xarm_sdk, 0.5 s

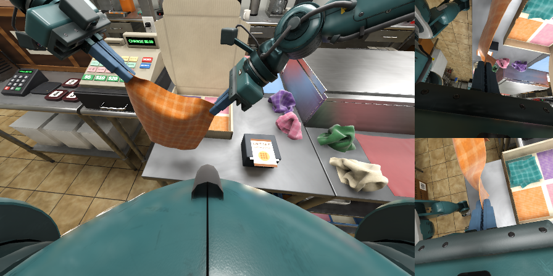R 386 -20 259, 7 61 -79, 99 -11 0, 2. L 390 170 350, -9 -59 -80, 99 -15 1, 2. Base. Head 0 52. Camera 104 0 496, 62 0 -79, 0 -100 0
right.set_servo_cartesian([385.8, -20.4, 259.3, 179.7, -37.7, 83.9])
right.set_gripper_position(15)
left.set_servo_cartesian([389.8, 170.3, 350.0, 179.6, 36.6, 80.9])
left.set_gripper_position(14)
base.move(0.0, 0.0, 0.0)
head.move(0.0, 52.0)

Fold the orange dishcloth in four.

right.set_servo_cartesian([357.0, -23.9, 286.3, 180.0, -20.3, 84.2])
right.set_gripper_position(0)
left.set_servo_cartesian([373.3, 191.2, 322.3, 180.0, 42.2, 83.5])
left.set_gripper_position(3)
base.move(-0.2, 0.0, 0.0)
head.move(-0.1, 51.9)
